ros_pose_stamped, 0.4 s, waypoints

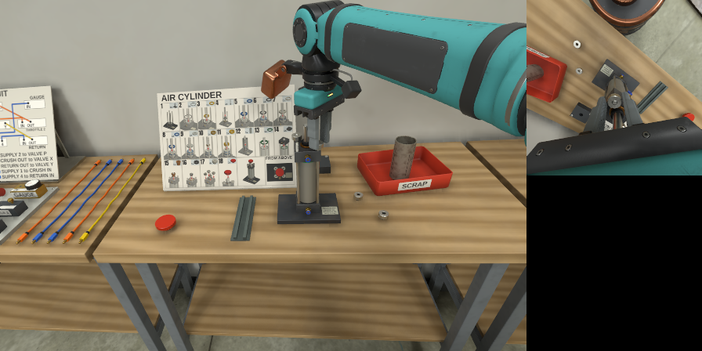R 549 119 226, 0 0 -100, -57 82 0, 28. Base. Camera -18 317 539, 83 -10 -56, -17 -98 -9
pose: {position: {x: 0.5487, y: 0.1192, z: 0.2255}, orientation: {x: 0.296, y: -0.955, z: 0.001, w: 0.001}}
gripper: {position: 0.0281}
base: {forward: 0.0000, left: 0.0000, turn_left: 0.000}

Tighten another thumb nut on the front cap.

pose: {position: {x: 0.5513, y: 0.1176, z: 0.2254}, orientation: {x: 0.656, y: -0.754, z: 0.000, w: 0.000}}
gripper: {position: 0.0251}
